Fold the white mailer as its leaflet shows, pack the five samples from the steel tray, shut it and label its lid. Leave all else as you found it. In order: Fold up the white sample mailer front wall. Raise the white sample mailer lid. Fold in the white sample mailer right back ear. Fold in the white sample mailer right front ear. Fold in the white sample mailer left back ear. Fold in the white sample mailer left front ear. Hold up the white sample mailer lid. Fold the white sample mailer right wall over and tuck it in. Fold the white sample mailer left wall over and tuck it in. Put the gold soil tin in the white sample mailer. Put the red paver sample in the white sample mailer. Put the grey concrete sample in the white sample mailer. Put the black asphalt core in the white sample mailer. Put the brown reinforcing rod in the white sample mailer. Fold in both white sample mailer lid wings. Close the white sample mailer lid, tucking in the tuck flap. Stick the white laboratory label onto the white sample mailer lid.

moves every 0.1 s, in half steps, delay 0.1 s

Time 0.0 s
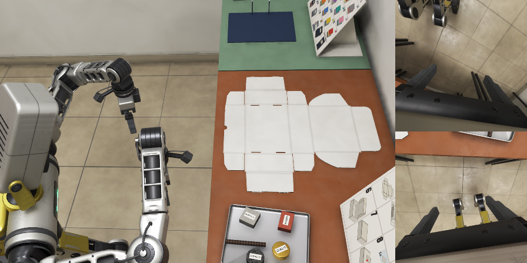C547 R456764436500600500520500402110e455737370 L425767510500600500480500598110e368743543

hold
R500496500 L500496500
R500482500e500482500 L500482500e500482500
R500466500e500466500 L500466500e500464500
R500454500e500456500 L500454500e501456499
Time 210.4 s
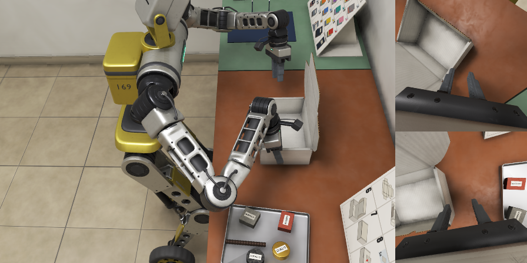C547 R546776470526597498494499400049e495739411 L555769557498593464464533587030e507747622

R486496458501500507500 L504482518477482525500
R486496455500500508505 L503482517476482524500
R487494456500500508500 L508486514477484523500
R486494458501500507504 L514490511479484524500
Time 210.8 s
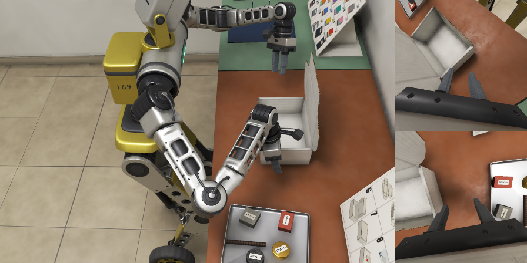C547 R543775461520598499494500400059e489735404 L556765561488584447447539575034e505747623

R489498458500500506500 L518492507477482525500
R490502456500500506504 L518490507477482525500
R490506456500500506500 L518490507479484524500
R492508455501500507504 L520490509479484524506
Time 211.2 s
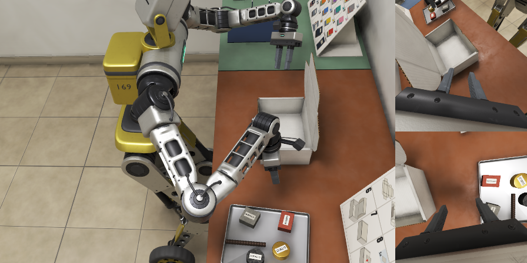C547 R540775452516599499494500400067e482731399 L559763563481571432431539560034e506748621

R493508456501500507500 L521490507479482524500
R493506456500500506503 L521490507479482524500
R492508458499500507500 L521490507479484524500
R493508456499502507504 L521490510479484524500
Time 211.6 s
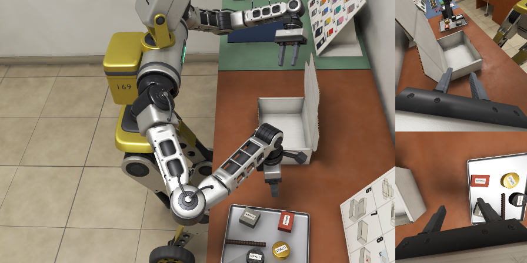C547 R539777442511599499494500400074e476727396 L564761564479555419417534545040e507749619

R493508456500502506500 L523490509479482524500
R493508456500500506504 L523490509477482525500
R490508456500500506500 L523488509476482524500
R493508456500500506504 L525488509477482523500
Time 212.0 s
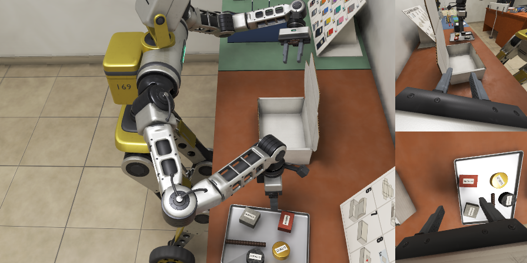C547 R537779432506600499493500400082e472724394 L569758566481536409407523528040e508750617

R492508455500500506500 L530490504479484524500
R492508455500500506504 L535488499479484524500
R492508455500500506500 L540488492479482524500
R493506459500500506500 L541490490480484523500
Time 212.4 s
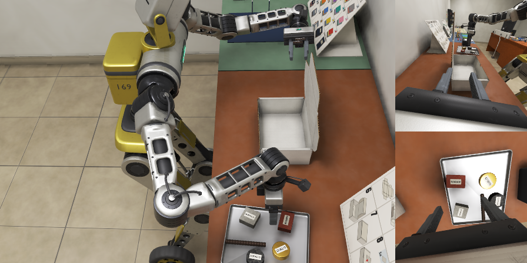C547 R535780423502600500494500400090e468721393 L576755567488517402401509513040e511751613

R497504475 L527494493486490514500
R500502492
R499500499500500500500
hold
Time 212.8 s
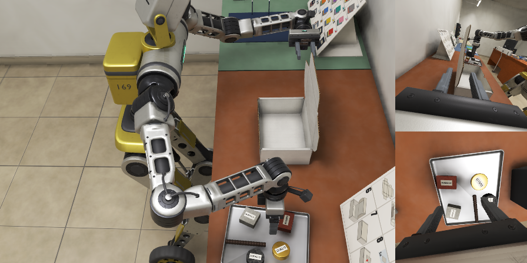C547 R534781418500600500494500400090e467720393 L580754566493508401400501507040e512751611

R501504496500500500492
R510520473500504500500
R520540446500510500489
R524548434500510500500
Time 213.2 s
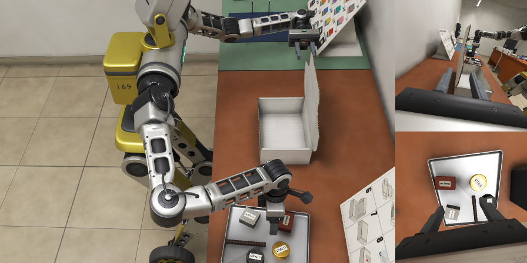C547 R536784414500600500491500400074e468721393 L580754566493508401400501507040e512751611

R523548438500510500500
R516546453500508500500
R511544472
R506542486
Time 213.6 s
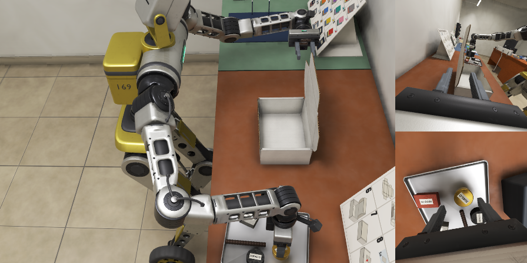C547 R540794402499600501485501401074e470726394 L580754566493509401400501507040e512751611

R501540496
R500532500
R500524503
R500514500
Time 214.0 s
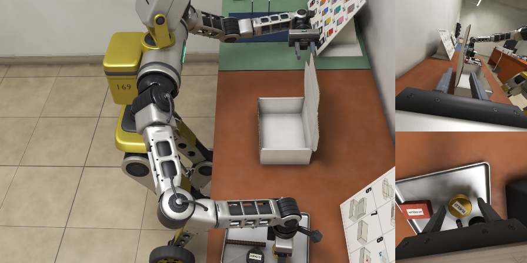C547 R540802401500600500485500401074e471728395 L580754566493509401400501507040e512751611

hold
R500500500
R500500500500502500467
hold
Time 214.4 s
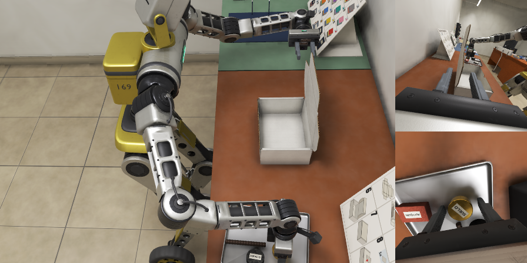C547 R540803401500600500485500401074e471729395 L580754566493509401400501507040e512751611

R499500501500500500500
hold
hold
hold
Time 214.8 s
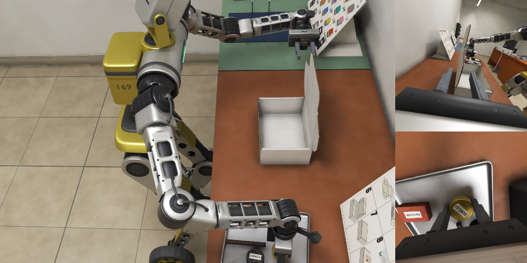C547 R540803401500600500484500401050e471729395 L580754566493509401400501507040e512751611

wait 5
R499500499
hold
hold
hold
R501490499
R500476500
R501456504
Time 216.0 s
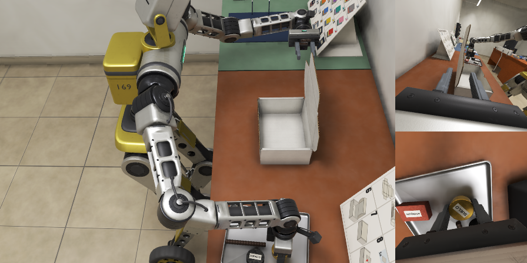C547 R540801401500600500484500401050e471727395 L580754566493509401400501507040e512751611

R503442514
R507438535500498500500
R508440557
R511442568501496501500
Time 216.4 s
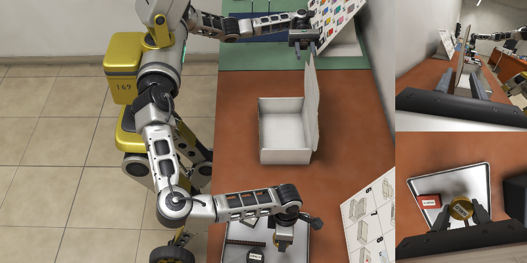C547 R541788408500600500485500401050e471725394 L580754566493509401400501507040e512751611

R512446572501496501500
R512460578500496500500
R512476586
R512488592500498500500
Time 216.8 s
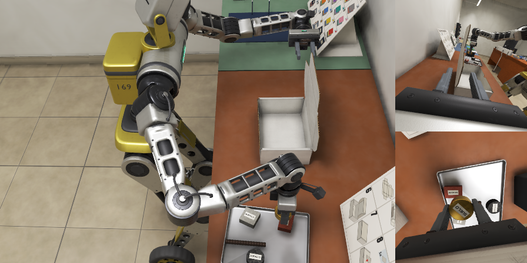C547 R544779425500600500488500401050e478727397 L580754566493509401400501507040e512751611

R514490593500498500500
R512492592501496501500
R514492591
R512492592501498499500
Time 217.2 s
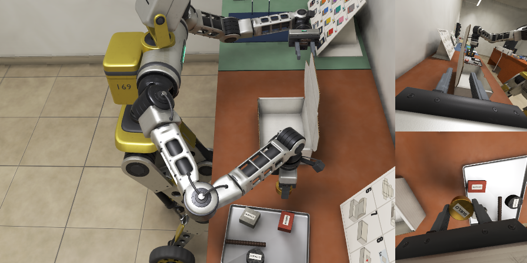C547 R547778445499600500490500401050e489732404 L580754566493509401400501507040e512751611

R512492592501496499500
R511492591e558510547
R514494591500498500500e559500548
R517496591500498500500e559490551
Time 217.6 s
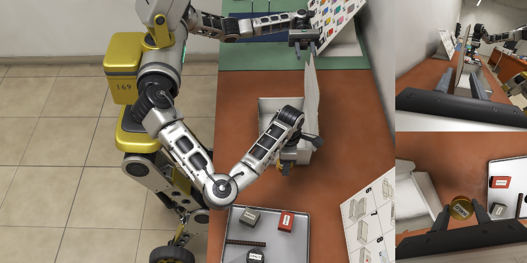C547 R550776465500600500492500400050e502735414 L580754566493509401400501507040e512751611

R518498589e556488554
R518500589500498500500e553496560
R519502591
R522510585501498499500
